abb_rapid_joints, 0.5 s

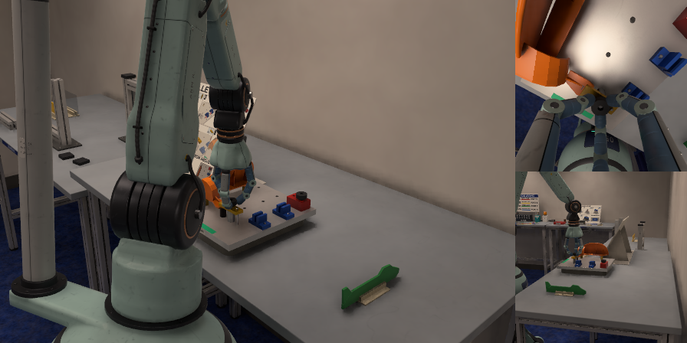R joints -10 3 132 -2 35 120, 320 61 99, 2 1 -100, -31 -95 -1, 20, tips 0 -19 145, 15 8 145, -17 9 145. Torso joints 255. Base. Camera -623 -450 612, 84 39 -38, 43 -90 1
MoveAbsJ [-10.2,3.3,131.7,-2.3,35.0,120.2], vmax, fine, tool0;
g_MoveTo 20.5;
Set_thumb [0.0,-18.6,145.4];
Set_index [14.6,8.4,145.3];
Set_middle [-17.2,8.6,145.3];
Set_torso [255.0];
Set_base [0.0,0.0,0.0];

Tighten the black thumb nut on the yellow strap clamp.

MoveAbsJ [-10.4,3.3,131.7,-2.4,35.4,159.1], vmax, fine, tool0;
g_MoveTo 5.2;
Set_thumb [-1.0,-1.7,136.4];
Set_index [-3.8,4.1,135.3];
Set_middle [2.4,-8.0,130.3];
